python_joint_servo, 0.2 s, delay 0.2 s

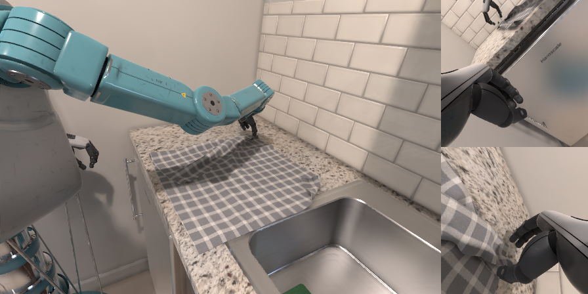R joints 55 39 -18 43 68 -59 -78, 634 -481 956, 30 -22 -93, 70 72 5, 48, tips 15 16 124, 21 78 125, 4 78 125. L joints 1 27 -44 126 13 -56 5, 307 32 861, 12 -13 -98, -66 73 -18, 10, tips 15 -34 124, 21 -59 125, 4 -60 125. Torso joints 376. Camera -243 -619 1324, 85 25 -46, 30 -95 5
right.servo_j([0.960, 0.675, -0.307, 0.749, 1.192, -1.034, -1.355])
right.gripper.move(0.048)
right.move_thumb(0.015, 0.016, 0.124)
right.move_index(0.021, 0.078, 0.125)
right.move_middle(0.004, 0.078, 0.125)
left.servo_j([0.015, 0.466, -0.774, 2.195, 0.223, -0.983, 0.088])
left.gripper.move(0.010)
left.move_thumb(0.015, -0.034, 0.124)
left.move_index(0.021, -0.059, 0.125)
left.move_middle(0.004, -0.060, 0.125)
torso.move(0.376)

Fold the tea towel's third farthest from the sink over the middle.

right.servo_j([0.962, 0.646, -0.294, 0.652, 1.231, -1.000, -1.533])
right.move_thumb(0.015, 0.015, 0.124)
right.move_middle(0.005, 0.078, 0.125)
